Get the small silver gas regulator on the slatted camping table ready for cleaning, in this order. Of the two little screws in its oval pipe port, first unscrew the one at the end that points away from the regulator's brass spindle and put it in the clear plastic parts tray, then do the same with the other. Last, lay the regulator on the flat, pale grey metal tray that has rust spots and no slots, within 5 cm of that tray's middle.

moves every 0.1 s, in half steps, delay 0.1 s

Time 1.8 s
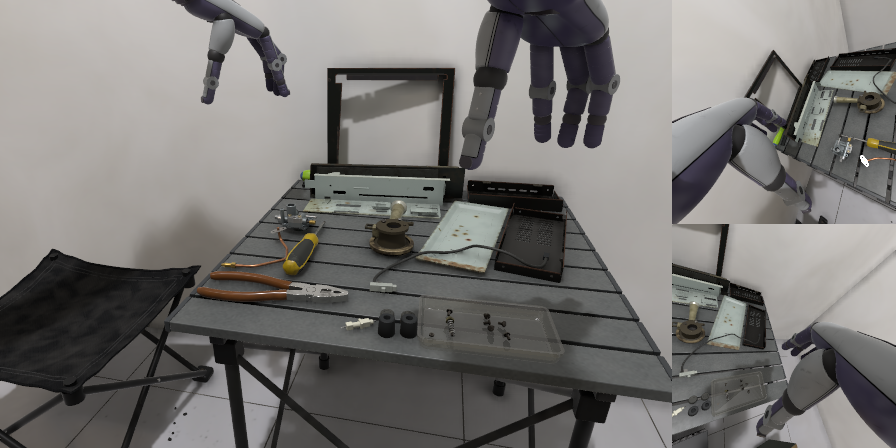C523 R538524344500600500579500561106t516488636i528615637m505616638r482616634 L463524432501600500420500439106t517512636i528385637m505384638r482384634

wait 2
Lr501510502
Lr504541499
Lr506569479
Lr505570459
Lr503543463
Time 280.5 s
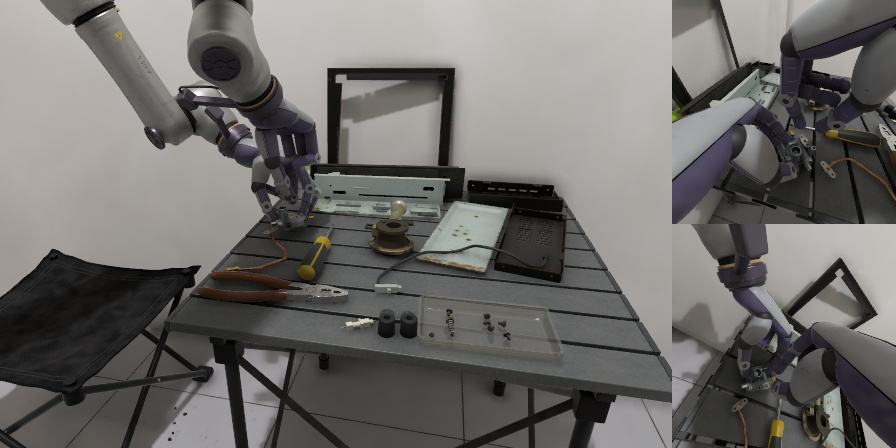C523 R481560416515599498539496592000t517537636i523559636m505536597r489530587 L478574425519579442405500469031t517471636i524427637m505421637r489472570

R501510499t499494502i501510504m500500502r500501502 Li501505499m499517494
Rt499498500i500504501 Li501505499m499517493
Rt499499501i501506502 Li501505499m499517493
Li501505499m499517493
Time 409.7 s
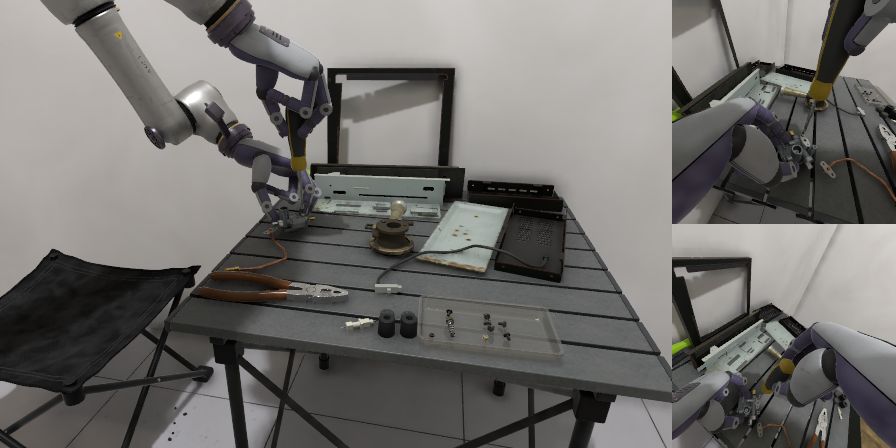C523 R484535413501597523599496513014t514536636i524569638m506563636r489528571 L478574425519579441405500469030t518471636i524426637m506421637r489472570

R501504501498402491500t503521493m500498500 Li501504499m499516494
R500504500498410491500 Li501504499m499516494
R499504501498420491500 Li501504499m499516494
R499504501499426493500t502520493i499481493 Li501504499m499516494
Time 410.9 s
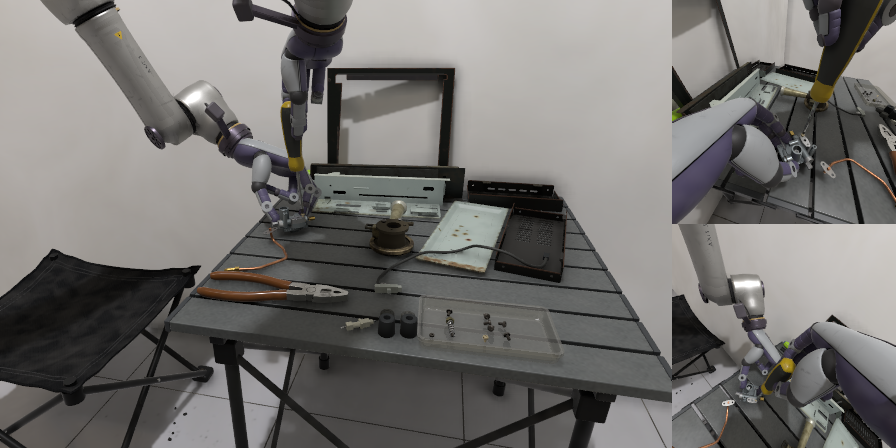C523 R483535414490599509482490598014t514536636i524570638m505563637r489528571 L478574425519579442405500469030t518471636i524426637m505421637r489472570

R499504501501464499500 Li501505499m499516494
R500504500501464499500t502521493i499480493m500497499 Li501505499m499516494
R500506497501466499500 Li501505499m499517494
R497506497501470499500 Li501505499m499517494
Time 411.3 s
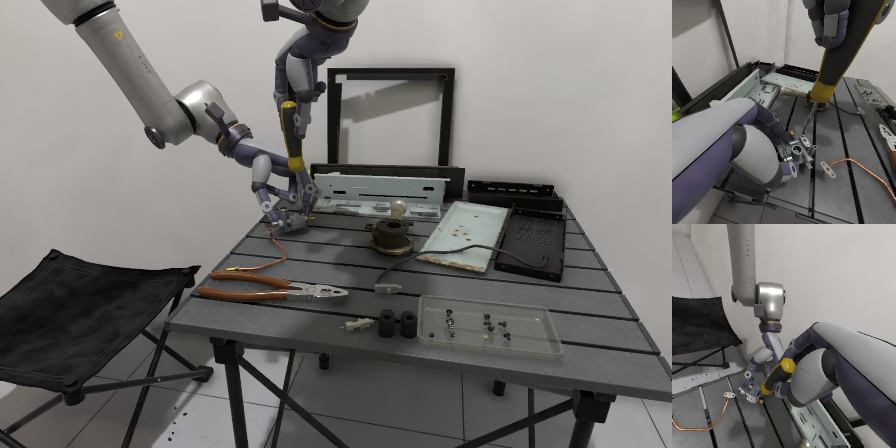C523 R483535414491599506456491590014t514536636i524570638m506563637r489528571 L478574425519579442405500469030t518471636i524426637m505421637r489472570

R500506497500478500500t502519494i499481493m500497499 Li501505499m499517494
R501506499499490501500m500498499 Lt493481494i501505499m499517494
Li501505499m499516494
Li501505499m499516494
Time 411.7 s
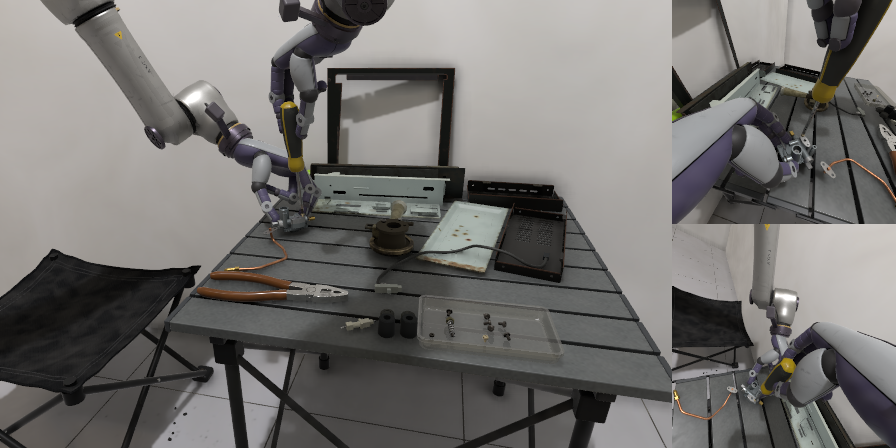C523 R483535413492600504443492582014t514536636i524570638m506563637r489528571 L478574425519579442405500469030t518471636i524426637m505421637r489472570

Li501505499m499516494
R500498500 Li501505499m499516494
R499490501 Li501505499m499516494
R499486501501510501500 Lt494481495i501504499m499516494
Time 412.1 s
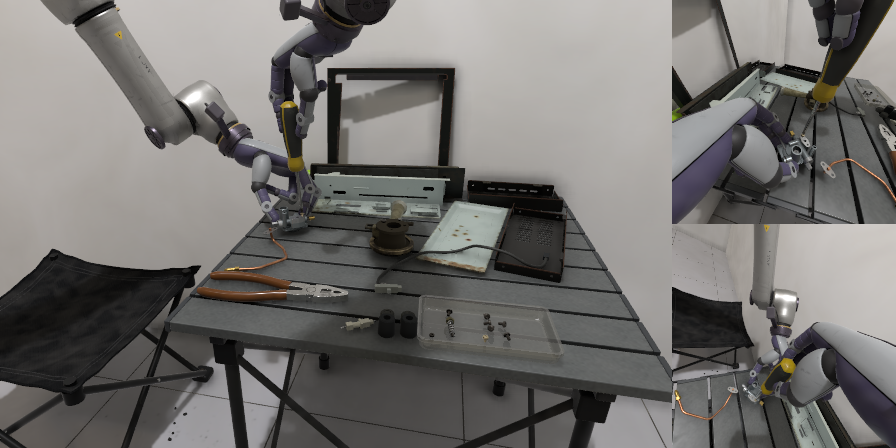C523 R483534413491600504443491582014t514536636i524570638m506564637r489528571 L478574425519579441405500469031t517471636i524427637m505421637r489472570

R500486500503524503500 Li501504499m499516494
R503488500501532504500 Li501504499m499516494
R501492501498536504500 Li501504499m499516494
R500496497500536503500 Li501504499m499516494
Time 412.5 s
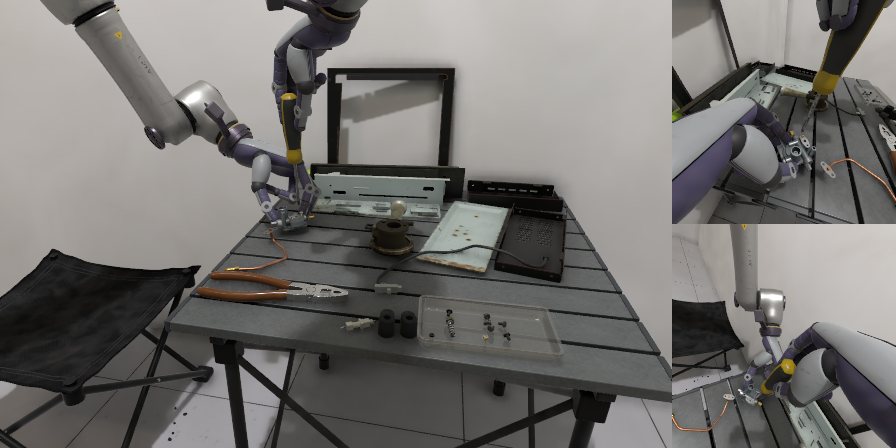C523 R483531414489599507460489591014t513536636i524569638m506564637r489528571 L478574425519579441405500469031t516471636i524427637m505422637r489472570

R499498499499532501500 Lt496482494i501503499m499515494
R499500499499530501500 Lt496482495i501503500m499515495
R501500499500530503500 Li501503500m499515495
R500498500500532503500 Lt497479494i501505499m499517494
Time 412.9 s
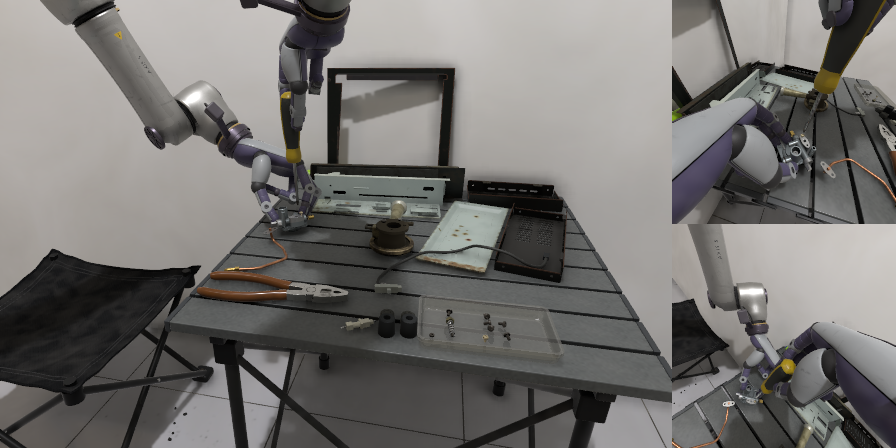C523 R483531413489599510483488598014t513536636i524569638m506564637r489528571 L478574425519579441405500469031t516471636i524427637m506421637r489472570

R500498500500536503500 Li501505499m499517494
R499498501500540503500 Lt496481495i501504499m499516494
R499500501500542503500 Li501504499m499516494
R499500501500542503500 Lt496482495i501504499m499516494
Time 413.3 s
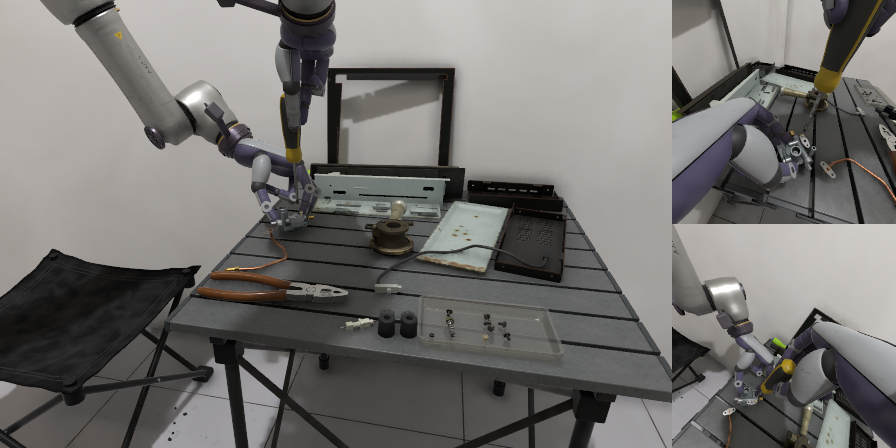C523 R483531413489598514512488599014t513536636i524569638m506564637r489528571 L478574425519579441405500469031t516471636i524427637m505422637r489472570

R499500501500548503500 Li501503499m499515494
R501498504500552506500 Li501503499m499515494
R500498503500552506500 Li501503499m499515494
R500500500501554504500 Lt497480494i501504499m499516494
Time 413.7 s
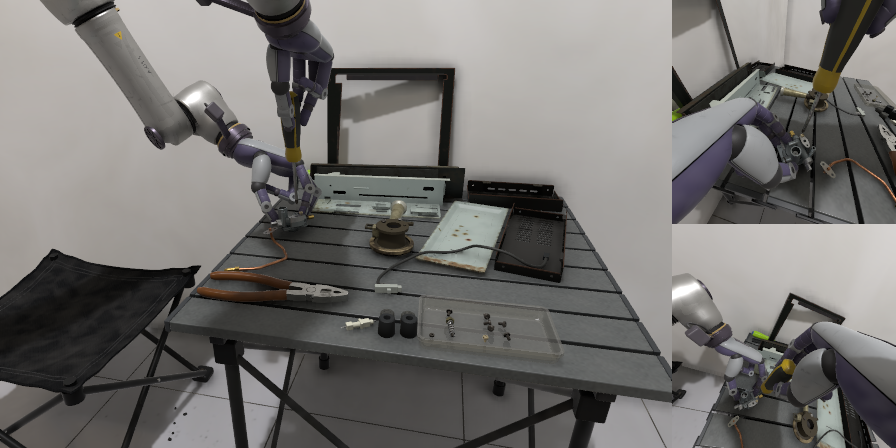C523 R483531413490598518547489588014t513536636i524569638m506564637r489528571 L478574425519579441405500469031t516471636i524427637m506422637r489472570

R497500500500562506500 Lt497478494i501505499m499517494
R501500499500572508500 Li501505499m499517494
R499500501500580508500 Li501505499m499517494
R499502499501590510500 Li501505499m499517494
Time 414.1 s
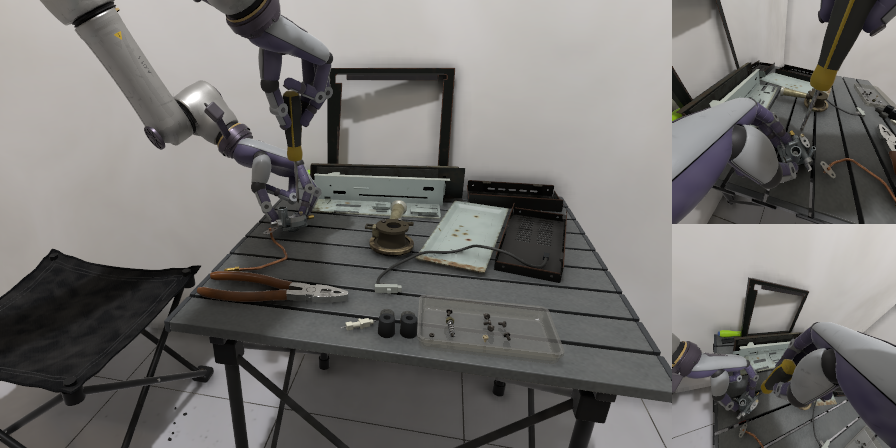C523 R484531413495597522584492554014t513536636i524569638m505564637r489528571 L478574425519579441405500469031t516471636i524427637m505422637r489472570

R497502497501596510500 Lt498478494i501505499m499517494
R496500498501604510500 Lt498479494i501505499m499517494
R496500498502606511500 Li501505499m499517494
R494502500502608511500 Li501505499m499516494
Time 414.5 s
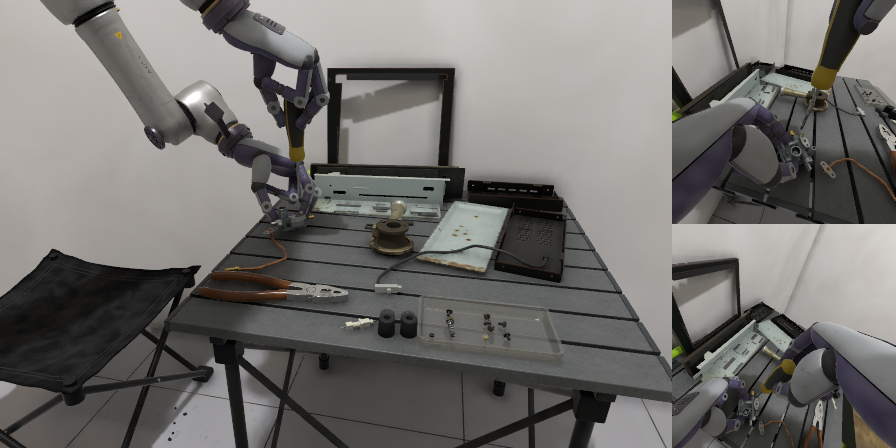C523 R483531413505597523598499482014t513536636i524569638m505564637r489528571 L478574425519579442405500469031t516471636i524427637m505422637r489472570

R497502500501606513500 Lt497480494i501505499m499516494
R499500499502592511500 Li501505499m499516494
R500502500502574509500 Li501505499m499516494
R500506500501542504500 Li501505499m499516494
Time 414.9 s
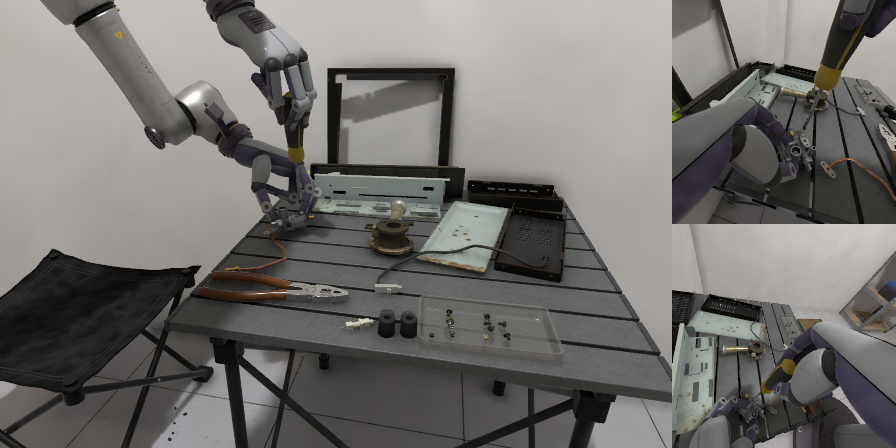C523 R482531412512598518561507421014t513536636i524569638m506564637r489528571 L478574425519579442405500469031t516471636i524427637m505422637r489472570

R501510499 Li501505499m499516494
R503510500500502500500 Lt498480494i501505499m499516494
R503510503 Li501505499m499516494
R501506501 Li501505499m499516494
